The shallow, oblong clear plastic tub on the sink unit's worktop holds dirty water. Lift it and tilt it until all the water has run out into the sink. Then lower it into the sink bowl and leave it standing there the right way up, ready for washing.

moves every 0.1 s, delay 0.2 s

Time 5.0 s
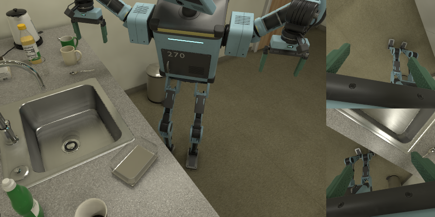C543 R425618482500600499403500524110e409580556 L605622432500600499403501524110e650580494

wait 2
R499500501500501500500
R496500502499502500500
R494501504499503499500
R492501506498504499500e497504510
R489502507498505499500e497504513
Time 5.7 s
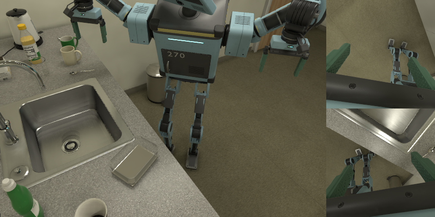C543 R423618484501600498404502527110e408581557 L605622432500600500403500524110e650580494

R487502508498506498500e496506514
R486503510497507497500e495509516
R485505511497508497500e494512518
R485506511497509497500e494513518
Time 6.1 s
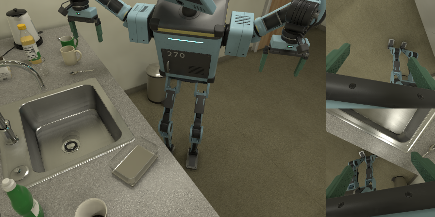C543 R418619487504600494406505535110e406584563 L605622432500600500403500524110e650580494

R485508511496509496500e493516518
R486510511496509495500e492518519
R486512511496509495500e492520518
R488513510497509494500e492522516
